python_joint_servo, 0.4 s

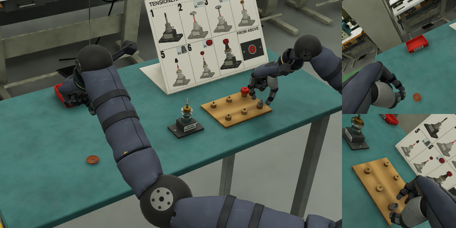R joints 55 36 -30 95 48 -90 16, 625 -240 45, 0 0 -100, 97 24 0, 18, tips 15 24 125, 15 69 126, 6 44 74, -10 41 66, -21 39 59. L joints 89 31 -49 52 61 -82 16, 736 290 183, 1 -17 -98, -100 0 -1, 0, tips 15 -40 124, 18 -51 126, 7 -44 68, -10 -41 61, -22 -40 55. Torso joints 552. Base. Camera -95 804 852, 60 -56 -58, -67 -74 3
right.servo_j([0.959, 0.627, -0.525, 1.660, 0.832, -1.571, 0.282])
right.gripper.move(0.018)
right.move_thumb(0.015, 0.024, 0.125)
right.move_index(0.015, 0.069, 0.126)
right.move_middle(0.006, 0.044, 0.074)
right.move_ring(-0.010, 0.041, 0.066)
right.move_little(-0.021, 0.039, 0.059)
left.servo_j([1.559, 0.540, -0.849, 0.907, 1.070, -1.434, 0.286])
left.gripper.move(0.000)
left.move_thumb(0.015, -0.040, 0.124)
left.move_index(0.018, -0.051, 0.126)
left.move_middle(0.007, -0.044, 0.068)
left.move_ring(-0.010, -0.041, 0.061)
left.move_little(-0.022, -0.040, 0.055)
torso.move(0.552)
base.move(0.000, 0.000, 0.000)

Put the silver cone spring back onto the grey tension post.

right.servo_j([0.935, 0.633, -0.524, 1.661, 0.825, -1.549, 0.278])
right.gripper.move(0.011)
right.move_thumb(0.015, 0.028, 0.125)
right.move_index(0.015, 0.064, 0.125)
right.move_middle(0.005, 0.044, 0.074)
right.move_ring(-0.011, 0.041, 0.065)
left.move_thumb(0.015, -0.043, 0.122)
left.move_index(0.018, -0.048, 0.124)
left.move_ring(-0.010, -0.041, 0.062)
left.move_little(-0.021, -0.040, 0.055)
